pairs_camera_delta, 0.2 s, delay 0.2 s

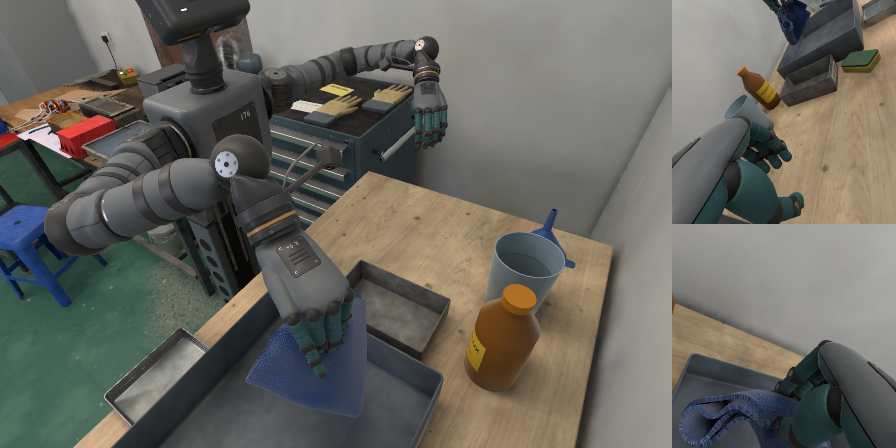R -4 129 443, 14 81 57, 58 41 -71, 10, tips 8 25 124, 22 49 125, 1 51 127, -13 49 122, -28 88 110. L 208 -208 914, 5 87 49, 8 -49 87, 36, tips 15 -21 124, 21 -73 126, 4 -72 126, -13 -73 121, -28 -75 109. Camera 628, -6 -75 -65

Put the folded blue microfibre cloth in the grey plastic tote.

R: position x=-13 y=+82 z=-52 rotation rx=-0.3 ry=+6.8 rz=+5.3 grip=-10 thumb thumb_x=+11 thumb_y=+41 thumb_z=-17 index index_x=-3 index_y=-20 index_z=-11 middle middle_x=+4 middle_y=-14 middle_z=-7 ring ring_x=+1 ring_y=-5 ring_z=-3 little little_x=+1 little_y=+1 little_z=+0 | L: grip=+1 thumb thumb_x=+0 thumb_y=+1 thumb_z=+0 index index_x=+0 index_y=+0 index_z=+0 middle middle_x=+0 middle_y=+0 middle_z=+0 ring ring_x=+0 ring_y=+0 ring_z=+1 little little_x=+0 little_y=+1 little_z=+0
